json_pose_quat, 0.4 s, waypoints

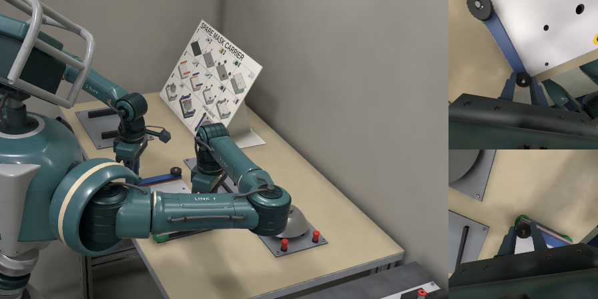R 429 -162 55, 0 0 -100, -95 -31 0, 29. L 392 74 56, 0 1 -100, -89 -46 0, 28. Base. Camera -585 -1004 1002, 68 54 -50, 65 -76 6
{"right": {"position": [0.429, -0.162, 0.055], "rotation": [0.001, 0.808, -0.589, 0.002], "gripper": 0.029}, "left": {"position": [0.392, 0.074, 0.056], "rotation": [0.003, -0.853, 0.522, 0.001], "gripper": 0.028}, "base": [0.000, 0.000, 0.000]}

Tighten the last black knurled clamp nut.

{"right": {"position": [0.431, -0.160, 0.055], "rotation": [-0.001, 0.677, -0.736, 0.005], "gripper": 0.000}, "left": {"rotation": [0.002, -0.854, 0.521, 0.001], "gripper": 0.000}}
